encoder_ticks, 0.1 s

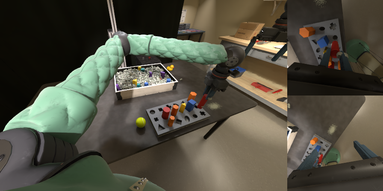R joints 91 44 -65 90 -90 116 -135, 834 -305 399, 0 0 -100, 0 -100 0, 110. L joints 98 18 -92 108 98 -89 20, 640 -128 225, -1 0 -100, -94 -34 1, 28. Torso joints 573. Base. Head 24 42. Camera 140 30 588, 67 31 -68, 41 -91 -1
3084,2551,1313,3067,1025,3367,517,110,3167,2252,1006,3275,3159,1040,2274,28,573,0,0,2048,2324,2528

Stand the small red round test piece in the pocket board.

3084,2551,1313,3067,1025,3367,518,110,3141,2249,980,3285,3122,1071,2280,17,573,0,0,2048,2323,2528
